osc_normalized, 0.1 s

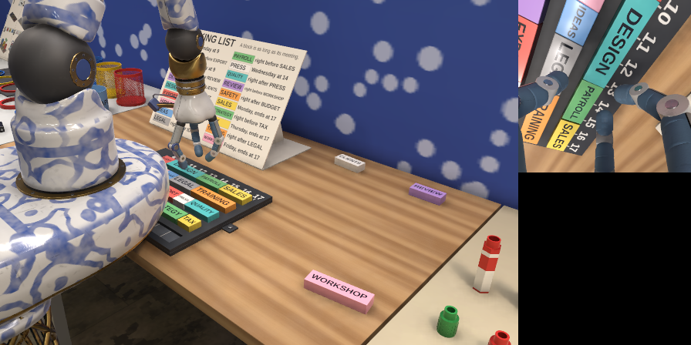R 394 97 73, 9 -1 -100, 100 -1 9, 40, tips 0 -47 147, 16 10 146, -16 9 147. Base. Camera -236 -669 514, 66 61 -44, 69 -73 1

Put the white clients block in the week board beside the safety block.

[0.079, -0.100, 0.006, 0.000, 0.000, 0.000, 0.43, 0.000, 0.000, 0.000, 0.000, 0.000, 0.000, 0.000, 0.000, 0.000, 0.000, 0.000, 0.000]
